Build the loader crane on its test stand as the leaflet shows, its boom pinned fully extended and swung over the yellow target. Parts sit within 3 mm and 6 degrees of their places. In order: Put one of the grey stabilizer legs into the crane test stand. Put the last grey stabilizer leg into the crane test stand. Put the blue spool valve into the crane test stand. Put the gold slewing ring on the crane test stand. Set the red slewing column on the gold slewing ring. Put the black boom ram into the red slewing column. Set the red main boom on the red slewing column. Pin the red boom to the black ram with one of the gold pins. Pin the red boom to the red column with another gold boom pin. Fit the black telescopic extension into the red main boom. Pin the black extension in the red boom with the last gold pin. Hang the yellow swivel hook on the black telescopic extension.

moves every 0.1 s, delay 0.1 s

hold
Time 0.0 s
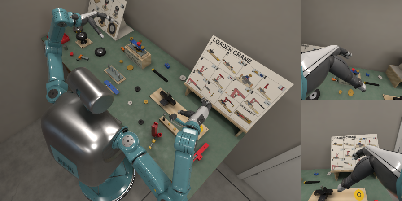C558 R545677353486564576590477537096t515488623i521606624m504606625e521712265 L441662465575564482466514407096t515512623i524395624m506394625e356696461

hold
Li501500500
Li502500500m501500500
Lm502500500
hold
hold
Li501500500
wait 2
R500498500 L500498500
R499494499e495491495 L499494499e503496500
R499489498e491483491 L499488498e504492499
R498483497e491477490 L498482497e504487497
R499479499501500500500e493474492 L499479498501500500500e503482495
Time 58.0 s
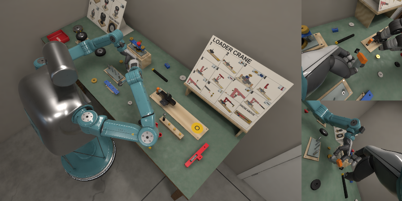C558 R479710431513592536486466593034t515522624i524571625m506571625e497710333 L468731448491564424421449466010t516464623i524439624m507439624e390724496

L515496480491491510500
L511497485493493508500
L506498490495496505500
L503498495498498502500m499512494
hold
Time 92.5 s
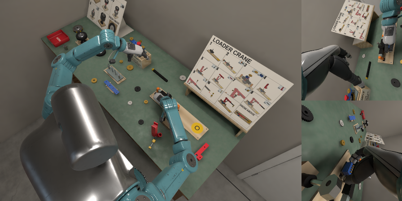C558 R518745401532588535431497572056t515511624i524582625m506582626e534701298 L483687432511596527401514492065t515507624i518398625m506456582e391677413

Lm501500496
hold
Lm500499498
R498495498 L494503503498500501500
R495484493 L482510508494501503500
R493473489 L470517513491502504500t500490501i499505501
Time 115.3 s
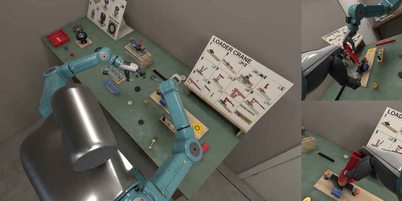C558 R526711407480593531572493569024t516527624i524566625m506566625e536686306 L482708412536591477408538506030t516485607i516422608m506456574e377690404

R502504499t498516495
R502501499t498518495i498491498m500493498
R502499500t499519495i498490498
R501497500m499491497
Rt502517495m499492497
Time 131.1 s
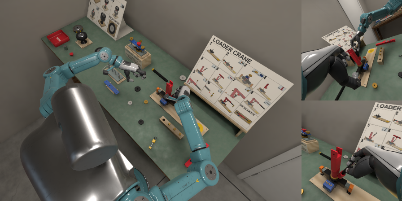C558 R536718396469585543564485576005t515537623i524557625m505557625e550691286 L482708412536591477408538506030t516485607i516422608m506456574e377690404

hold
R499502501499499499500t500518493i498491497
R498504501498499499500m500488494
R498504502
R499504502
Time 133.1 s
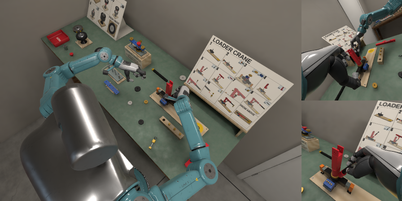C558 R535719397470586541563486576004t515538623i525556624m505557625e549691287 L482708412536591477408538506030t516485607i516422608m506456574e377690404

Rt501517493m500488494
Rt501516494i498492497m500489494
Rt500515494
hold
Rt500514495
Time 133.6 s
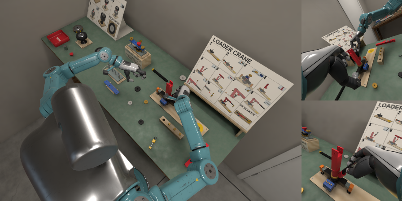C558 R535718397470586541563486576005t515537623i524557625m505557625e549691287 L482708412536591477408538506030t516485607i516422608m506456574e377690404

R500499500500500499500t500515494
R500499500497501497500t501516494
R499499501495502495500
R498502501495502496500t501517494m500488494
R498504502t501517493i498491497
R499505502
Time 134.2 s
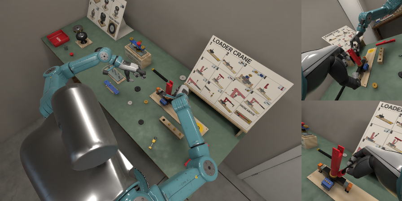C558 R535719397475590537564487576005t515537623i523557625m506557625e549689289 L482708412536591477408538506030t516485607i516422608m506456574e377690404

R499505501
R498504501
Rt500516494i498492497
hold
hold
R501497499
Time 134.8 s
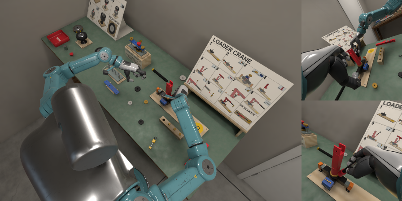C558 R535721397475590537564487576005t515537623i523557625m506557625e548690290 L482708412536591477408538506030t516485607i516422608m506456574e377690404

R501495498t500515495i499492497m500489494
R502494498
R502495499i499493497
Rt500512496i498495498m499491495
R500499500t500508497i499498499m499493496
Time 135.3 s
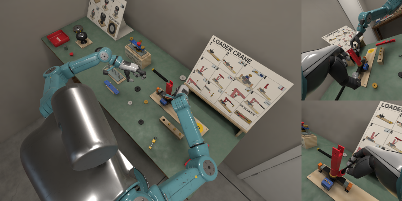C558 R535718397475590537564487576005t515536624i524556624m507557625e548689289 L482708412536591477408538506030t516485607i516422608m506456574e377690404

hold
Ri499497499
Rt500512496i499495498m500491496
Rt500515495i498493498m500490495
Rt501516495m500489495
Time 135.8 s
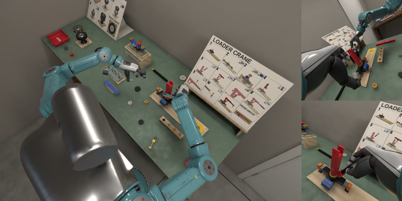C558 R535718397475590537564487576006t515536623i524557625m506557625e548689289 L482708412536591477408538506030t516485607i516422608m506456574e377690404

hold
R500501500499501501500t501514495
R500502500499502502500t500512496i499494498m499490495
R499503501t500510497i499495498m500492496
R499504501t500508497i499496498m500492496
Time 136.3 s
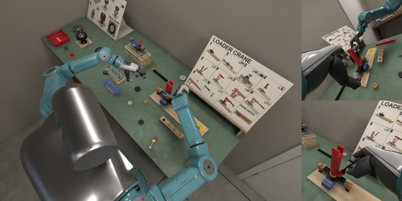C558 R535719397474590536565488575006t515537624i524557625m506557625e548689290 L482708412536591477408538506030t516485607i516422608m506456574e377690404

R499504501t500507497m500493496
R499503501i499497499
R499502501t500509497
Rt501515495i499495498m500491495
Rt501517494i499493497m500490495
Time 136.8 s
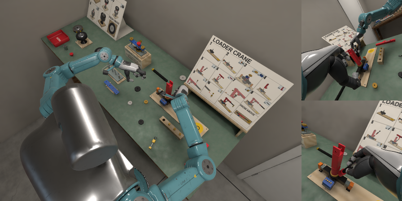C558 R535720397474590536565489575007t515536623i524557625m506557625e547690290 L482708412536591477408538506030t516485607i516422608m506456574e377690404

hold
Rm499489495
Ri498494498
R500500500t501515495
R498505501
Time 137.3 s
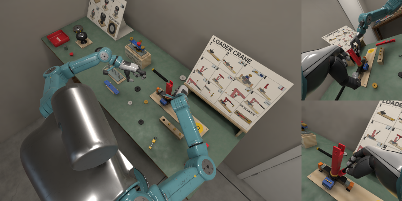C558 R535721397474590536565488575006t515537623i524557624m506557625e547690290 L482708412536591477408538506030t516485607i516422608m506456574e377690404

R497511503e497503501
R497511503501501500500e497503502
R498508502t501513495m500490495
R499504501t501512496i499494498m500491495
R499502500i499495498
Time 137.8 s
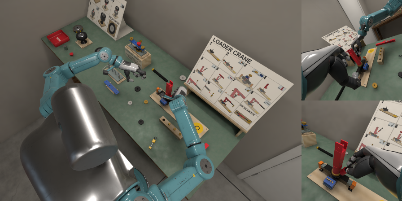C558 R534725398475589537566488574006t515536623i524557625m506557625e546692291 L482708412536591477408538506030t516485607i516422608m506456574e377690404

hold
R500500500t500512496
hold
hold
Rt500509497i499496499m499493497
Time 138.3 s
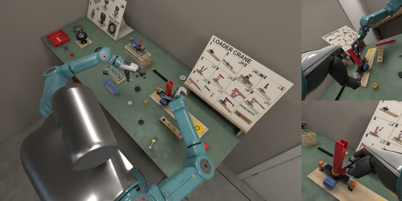C558 R534725398475589537566488574006t515536624i524557624m507557625e546692291 L482708412536591477408538506030t516485607i516422608m506456574e377690404

Rt500503499i500499500m500498499
Rt500499500i500501500m500501500
Rt500499500i500501500m500502500
Rt500498500i500502500m500502500
Rt500498500i500502500m500502500
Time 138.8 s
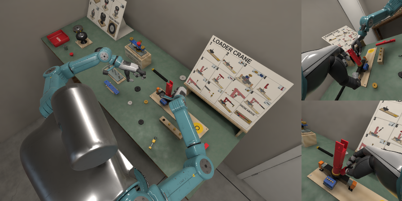C558 R533725398475589537566488574010t515535624i525559625m506559625e546692291 L482708412536591477408538506030t516485607i516422608m506456574e377690404

Rt500494500i500506500m500507500
Rt500488500i500512500m500512500
Rt500488500i499512500m500512500
hold
Rm500503500
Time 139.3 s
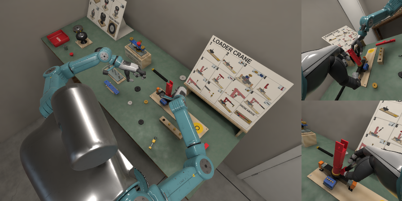C558 R533725398475589537566488574034t515523624i524571625m506572625e546692291 L482708412536591477408538506030t516485607i516422608m506456574e377690404

hold
Rt500499501
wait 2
R503488497
R507475493
R509467491
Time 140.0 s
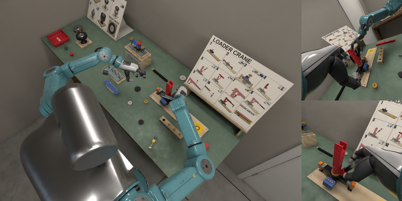C558 R534722398475589537566488574038t515520625i524573625m506573625e547691290 L482708412536591477408538506030t516485607i516422608m506456574e377690404

R509467489499499500500
R513466484498495498500
R517466478497491497500t500497500i500503501m500503500
R521471469496487496500t500492500i500509501m500508500e521476473
R523479462496483495500t500490500i500511500m500511500
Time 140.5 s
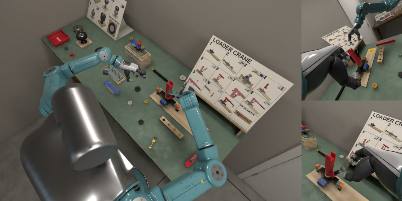C558 R540706390475591534561488578039t515520625i524574625m506574625e554682285 L482708412536591477408538506030t516485607i516422608m506456574e377690404

R523489457497481494500m500508500
R521497454498481494500
R519505451498481494500i500501500
R518513450499480494500
R516520450500481494500
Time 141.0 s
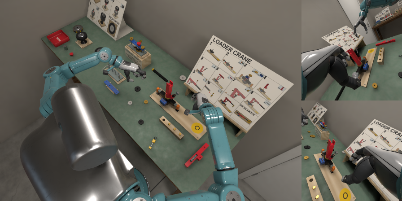C558 R552702365477595521528486595059t515510625i524584625m507584625e562677264 L482708412536591477408538506030t516485607i516422608m506456574e377690404

R513524451501481493500
R511528453502482492500
R509530455502482491500
R507532458502483490500
R505532461502483489500
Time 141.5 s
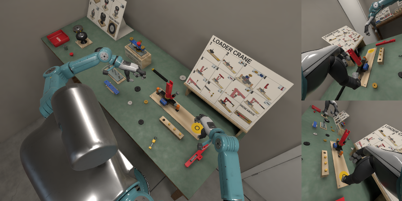C558 R558715340485597517493482598060t515510625i524584625m507584625e561680240 L482708412536591477408538506030t516485607i516422608m506456574e377690404

R504531465502484488500e492499472
R502530469501484488500e493498477
R501528473501485487500
R500526477501485487500
R499524481501485486500
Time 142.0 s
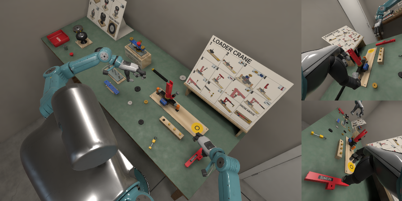C558 R560730323502598519462483591060t515510625i524584625m507584625e556680225 L482708412536591477408538506030t516485607i516422608m506456574e377690404

R498521484500486486500
R497518487499486486500
R496516491499487486500
R497512495500489488500
R498508497500492491500
